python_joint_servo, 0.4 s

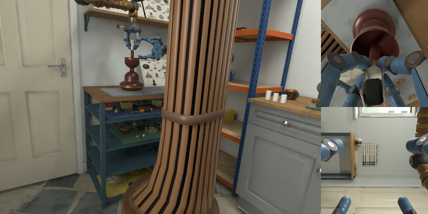R joints 103 57 -114 134 134 -55 -35, 395 -109 1188, 0 100 0, 70 0 71, 140, tips 0 -80 179, 80 0 179, 0 80 179, -80 0 179. L joints 8 93 -86 96 93 -94 -96, 590 -149 1195, 0 0 -100, 100 -6 0, 25, tips 0 22 177, 22 -1 178, 0 -23 178, -22 -1 178. Torso joints 443. Base. Camera -639 834 1123, 66 -71 -24, -73 -69 6
right.servo_j([1.792, 0.986, -1.990, 2.338, 2.345, -0.952, -0.619])
right.gripper.move(0.140)
right.move_thumb(0.000, -0.080, 0.179)
right.move_index(0.080, 0.000, 0.179)
right.move_middle(0.000, 0.080, 0.179)
right.move_ring(-0.080, 0.000, 0.179)
left.servo_j([0.142, 1.623, -1.493, 1.669, 1.629, -1.641, -1.671])
left.gripper.move(0.025)
left.move_thumb(0.000, 0.022, 0.177)
left.move_index(0.022, -0.001, 0.178)
left.move_middle(0.000, -0.023, 0.178)
left.move_ring(-0.022, -0.001, 0.178)
torso.move(0.443)
base.move(0.000, 0.000, 0.000)

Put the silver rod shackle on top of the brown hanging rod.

right.move_thumb(0.000, -0.079, 0.179)
left.servo_j([0.140, 1.605, -1.479, 1.671, 1.609, -1.655, -2.436])
left.gripper.move(0.010)
left.move_thumb(-0.001, 0.006, 0.169)
left.move_index(0.000, -0.001, 0.165)
left.move_middle(0.000, 0.002, 0.163)
left.move_ring(-0.001, -0.003, 0.167)
